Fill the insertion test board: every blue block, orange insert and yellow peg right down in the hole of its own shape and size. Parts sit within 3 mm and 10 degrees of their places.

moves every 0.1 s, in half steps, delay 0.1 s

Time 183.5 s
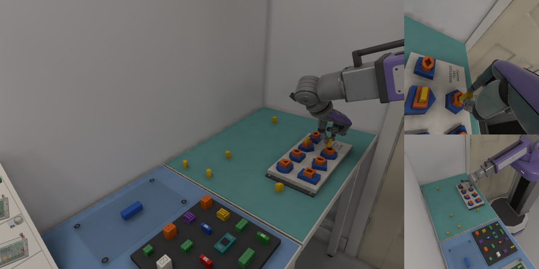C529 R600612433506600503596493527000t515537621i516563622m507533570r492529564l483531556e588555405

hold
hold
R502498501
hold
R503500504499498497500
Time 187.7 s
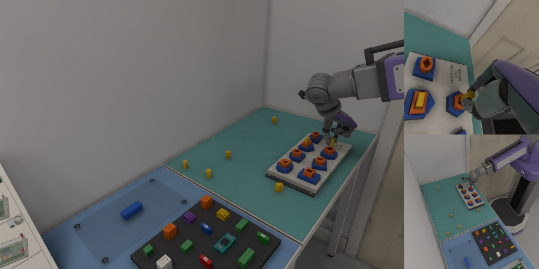C529 R602614434495600503596504528000t516536622i516561622m507533570r492529564l483531556e595554405

R501522498
R501512498
R502506501
R502506501
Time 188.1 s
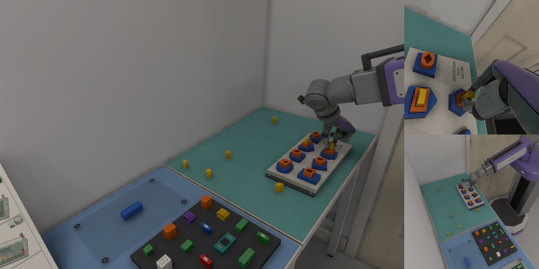C529 R602618434495600503596504528000t516536622i516561622m507533570r492529564l483531556e595558405

hold
R500502500
hold
hold
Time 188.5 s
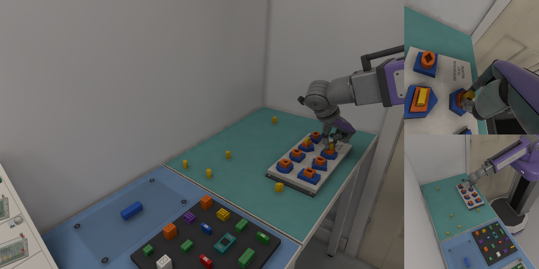C529 R602619434495600503596504528000t516536622i516561622m507533570r492529564l483531556e595558405

hold
Rt500508497i501494498r500500499
Rt499500500i500501500r500499500
R503502499t500499500r499500500
Rt500499500r500500499
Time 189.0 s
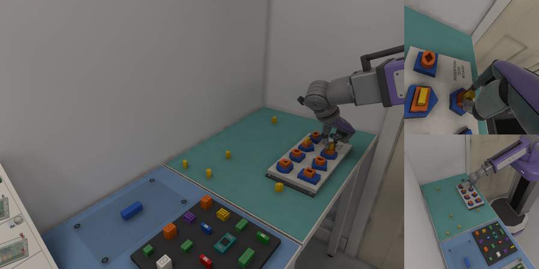C529 R602619434495600503596504528000t515535623i516563622m507533570r492528565l483531556e595558405

Rt501499500i499500500r500501500
R502496501t500499500i500501500
R501486503t500495500i499504501m500500501l500500501
R499474502t499491500i499507501m500502505r500501504l500500505
